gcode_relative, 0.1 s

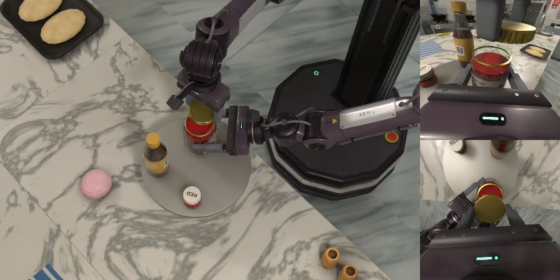R 646 -26 244, 0 0 -100, 17 -99 0, 69. L 662 -25 150, 65 -73 -21, -75 -67 0, 77. Camera 1130 521 1579, -30 -32 -90, -73 69 -1

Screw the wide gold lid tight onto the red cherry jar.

T1 G91 G1 X1.9 Y0.2 Z-1.4 A0.0 B0.0 C0.0 S59.0
T2 G91 G1 X0.0 Y0.0 Z0.0 A0.0 B0.0 C0.0 S67.7
